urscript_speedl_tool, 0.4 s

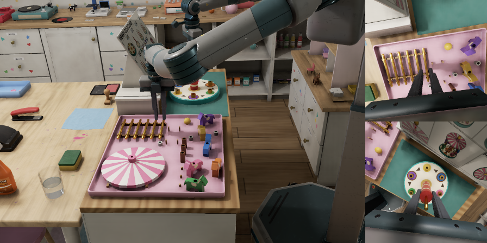R 18 647 1646, 0 100 0, -35 0 94, 36. L -124 726 1293, 0 100 0, 100 0 -7, 19. Base. Camera 1570, -3 50 86, 100 5 0

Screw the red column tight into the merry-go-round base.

speedl(in_tool([0.000, 0.000, 0.000, 0.01, 0.00, 2.12]), a=5) # right
rq_move(203) # right
speedl(in_tool([0.000, 0.000, 0.000, 0.00, 0.00, 0.00]), a=5) # left
rq_move(216) # left
set_base([0.000, 0.000, 0.000])
